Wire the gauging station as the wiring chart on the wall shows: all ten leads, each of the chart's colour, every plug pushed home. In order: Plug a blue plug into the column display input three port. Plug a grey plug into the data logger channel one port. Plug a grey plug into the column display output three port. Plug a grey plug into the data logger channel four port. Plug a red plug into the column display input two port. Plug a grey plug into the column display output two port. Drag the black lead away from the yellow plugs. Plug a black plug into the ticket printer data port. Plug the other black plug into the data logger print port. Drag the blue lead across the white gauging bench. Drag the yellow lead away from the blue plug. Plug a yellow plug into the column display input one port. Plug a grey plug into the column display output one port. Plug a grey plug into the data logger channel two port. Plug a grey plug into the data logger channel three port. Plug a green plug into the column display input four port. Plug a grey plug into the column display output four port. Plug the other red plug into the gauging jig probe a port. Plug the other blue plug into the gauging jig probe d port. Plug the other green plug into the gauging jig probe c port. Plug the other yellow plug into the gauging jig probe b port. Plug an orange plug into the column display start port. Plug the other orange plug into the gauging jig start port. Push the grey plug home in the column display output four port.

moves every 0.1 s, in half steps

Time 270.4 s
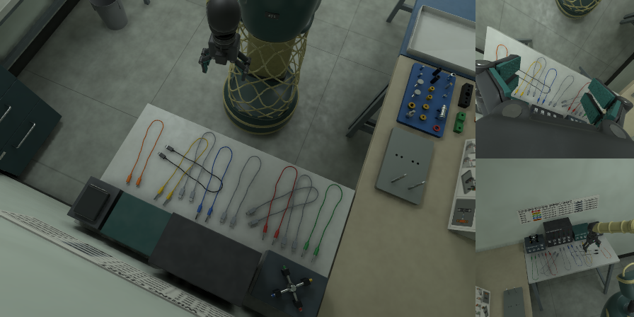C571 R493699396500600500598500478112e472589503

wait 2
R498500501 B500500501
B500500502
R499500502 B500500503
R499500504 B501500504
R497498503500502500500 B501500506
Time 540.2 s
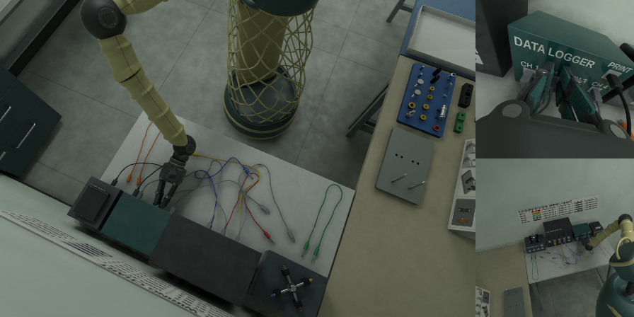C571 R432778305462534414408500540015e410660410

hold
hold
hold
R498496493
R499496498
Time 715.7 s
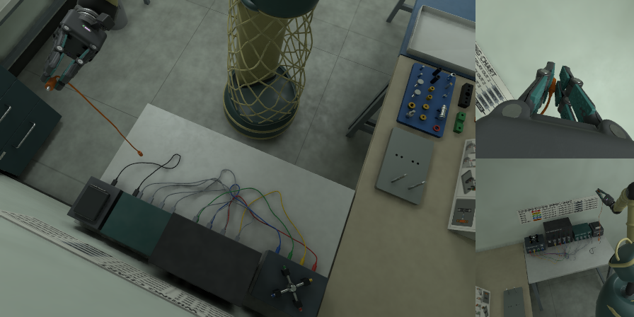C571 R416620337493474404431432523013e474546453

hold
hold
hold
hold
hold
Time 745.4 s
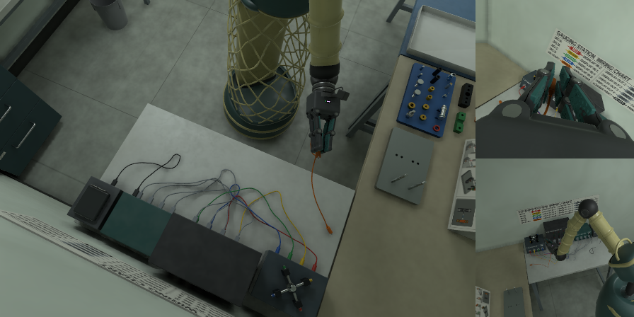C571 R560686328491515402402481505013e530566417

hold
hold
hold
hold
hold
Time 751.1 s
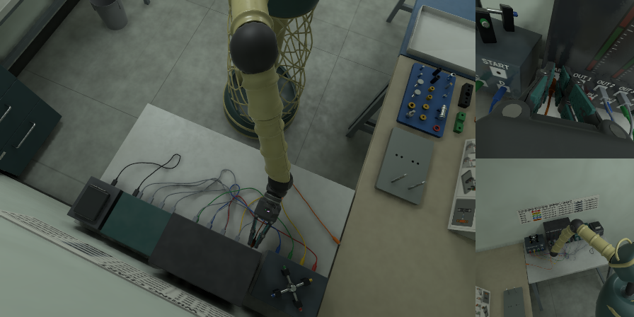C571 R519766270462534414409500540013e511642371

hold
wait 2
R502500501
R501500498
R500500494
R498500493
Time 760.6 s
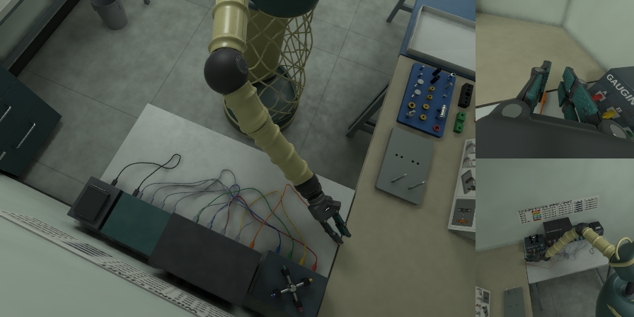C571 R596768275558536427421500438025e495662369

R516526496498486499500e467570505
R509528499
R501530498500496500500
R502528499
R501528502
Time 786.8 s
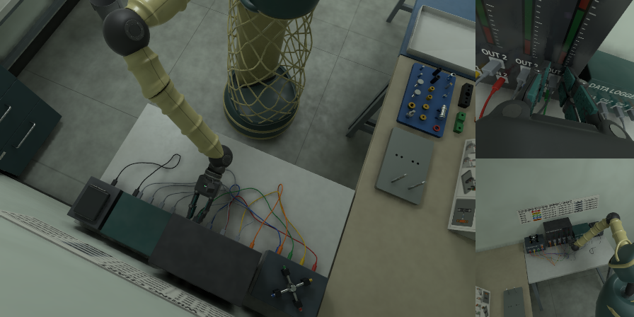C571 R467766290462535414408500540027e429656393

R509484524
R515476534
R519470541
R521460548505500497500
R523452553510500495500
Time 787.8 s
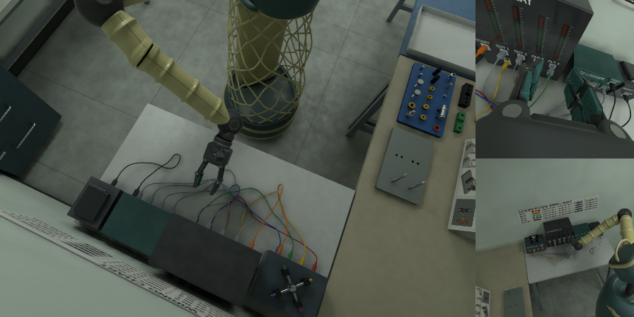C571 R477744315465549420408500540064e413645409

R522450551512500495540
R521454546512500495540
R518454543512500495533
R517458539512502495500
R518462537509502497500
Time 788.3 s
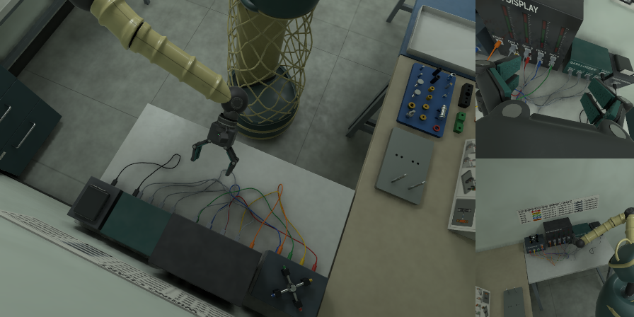C571 R482732328468559426408500540112e405642418

R517464534509500497500
R513468531507500496500
R512472529507500496500
R511474524507502498500
R512476522507502498500
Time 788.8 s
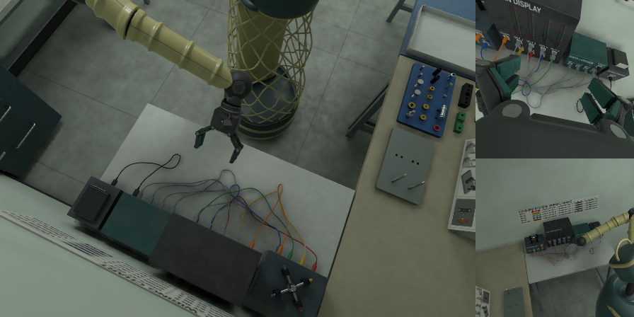C571 R485724336470565430408500540112e402641423

R511482520
R505488512502500499500
hold
R502500501
hold
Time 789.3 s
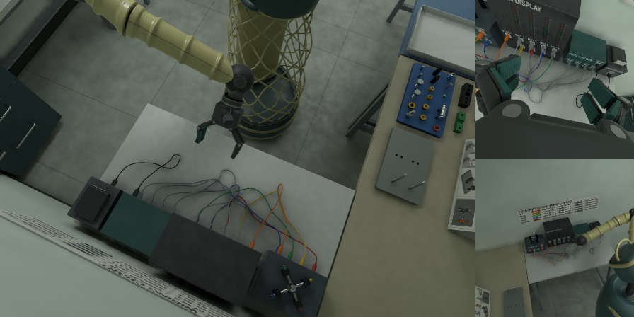C571 R486721339470567432409500540112e401641424

hold
hold
hold
hold
hold
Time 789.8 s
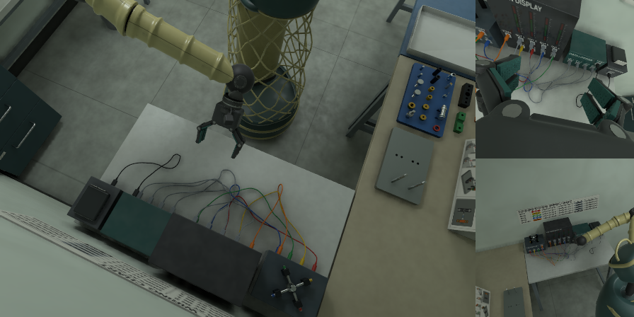C571 R486721339470567432409500540112e401641424

hold
hold
hold
hold
hold
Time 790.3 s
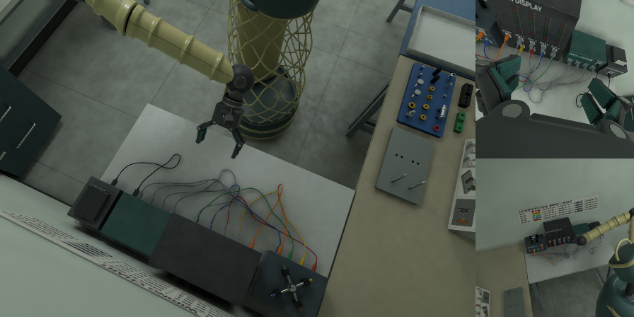C571 R486721339470567432409500540112e401641424

done
